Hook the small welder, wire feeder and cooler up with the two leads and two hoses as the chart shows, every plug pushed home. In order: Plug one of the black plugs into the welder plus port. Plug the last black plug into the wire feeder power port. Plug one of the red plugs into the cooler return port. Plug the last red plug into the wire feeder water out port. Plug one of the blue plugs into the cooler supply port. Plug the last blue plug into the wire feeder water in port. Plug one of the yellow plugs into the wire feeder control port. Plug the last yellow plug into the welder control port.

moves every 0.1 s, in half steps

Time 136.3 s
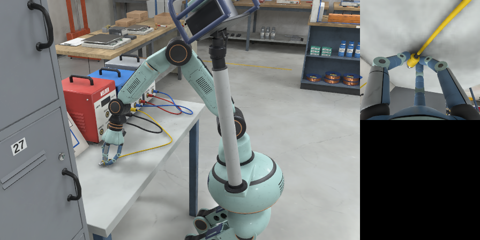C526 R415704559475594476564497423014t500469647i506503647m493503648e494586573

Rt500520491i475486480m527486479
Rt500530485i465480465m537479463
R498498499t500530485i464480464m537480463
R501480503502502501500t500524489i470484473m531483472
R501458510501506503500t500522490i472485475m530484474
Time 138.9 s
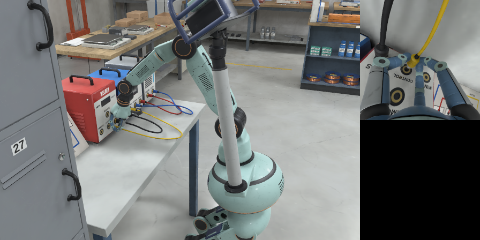C526 R416692614469594513462500407010t500471646i504501646m494502647e502583583

R482498508
R484498507
R487500507
R488500505
hold
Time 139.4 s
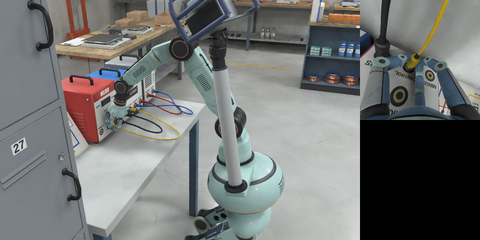C526 R412692615469594513461500408010t500471646i504501646m495502647e499584584

Rt500526488i468483470m533482469
Rt500529486i466481466m536481464
Rt500531484i463480461m538479460
R497500501501500503500
R496500503507500513500
R494500503511500522500
R489500503506500517500t500529486i465481465m536480464
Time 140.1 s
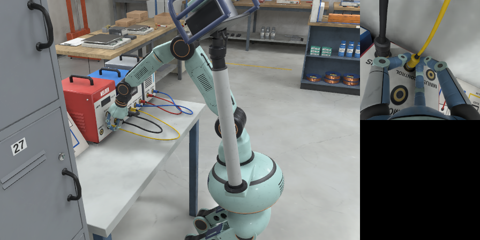C526 R412693616462591517461500408009t500472645i504501646m495502647e501583583

R483498506t500530485i464481463m536480462
R476496510t500531484i463480461m538480460
R474496510
R480498507
hold
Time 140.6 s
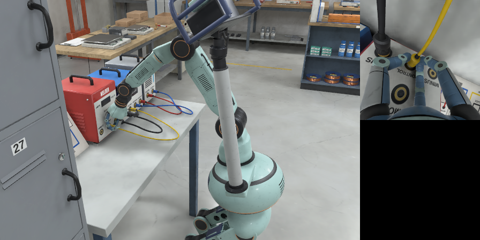C526 R410692616460590517460500408009t500472645i505501646m496502646e500584583

R488500505
R495500502
R499500502
R503500499
R503500499
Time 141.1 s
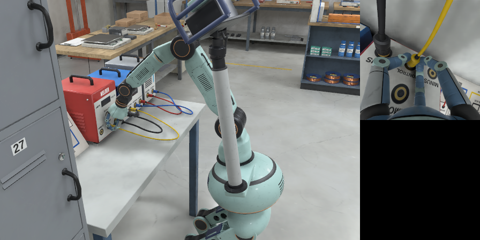C526 R410692616459590517461500408009t500472645i505501646m496502647e501583583

Rt500529485i465481464m535480463
Rt500523490i470484474m530483473
Rt500522490i471485475m529484474
Rt500502499i487494491m514493490
Rt500488500i501502499m500501498
Rt500485499m500501498
Rt500484499
